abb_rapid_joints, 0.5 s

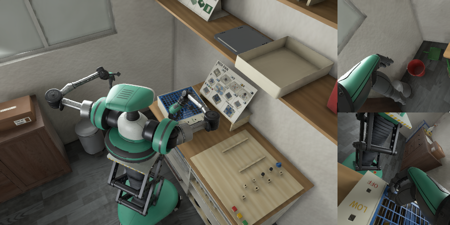R joints 88 40 -98 93 122 -78 -94, 400 -91 914, 1 0 -100, -76 65 0, 11, tips 15 32 124, 24 58 125, 6 59 125, -10 43 55, -22 42 50. L joints 65 114 -48 136 77 -69 57, 365 405 1096, 0 0 -100, -91 -42 0, 96, tips 15 12 123, 21 -106 124, 4 -106 125, -13 -107 122, -28 -104 102. Torso joints 288. Base. Camera -663 -551 2271, 60 29 -74, 43 -90 -1
T_ROB_R: MoveAbsJ [88.3,40.2,-97.7,92.8,122.0,-78.3,-94.0], vmax, fine, tool0;
T_ROB_R: g_MoveTo 11.4;
T_ROB_R: Set_thumb [15.1,32.1,123.8];
T_ROB_R: Set_index [24.0,58.3,125.4];
T_ROB_R: Set_middle [5.6,58.8,125.3];
T_ROB_R: Set_ring [-10.0,43.1,55.5];
T_ROB_R: Set_little [-21.9,41.9,50.5];
T_ROB_L: MoveAbsJ [65.0,113.5,-48.3,136.1,77.4,-69.5,57.5], vmax, fine, tool0;
T_ROB_L: g_MoveTo 96.0;
T_ROB_L: Set_thumb [15.1,12.0,123.1];
T_ROB_L: Set_index [21.1,-105.7,124.2];
T_ROB_L: Set_middle [4.0,-106.2,125.3];
T_ROB_L: Set_ring [-12.5,-106.9,121.5];
T_ROB_L: Set_little [-28.1,-104.4,102.2];
Set_torso [287.8];
Set_base [0.0,0.0,0.0];

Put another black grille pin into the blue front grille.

T_ROB_R: MoveAbsJ [87.6,40.0,-97.9,92.4,121.5,-77.9,-94.3], vmax, fine, tool0;
T_ROB_R: g_MoveTo 0.0;
T_ROB_R: Set_thumb [14.1,44.1,120.8];
T_ROB_R: Set_index [22.6,52.7,123.3];
T_ROB_R: Set_middle [5.5,51.9,122.5];
T_ROB_R: Set_ring [-10.1,43.3,55.4];
T_ROB_R: Set_little [-21.2,41.0,51.0];
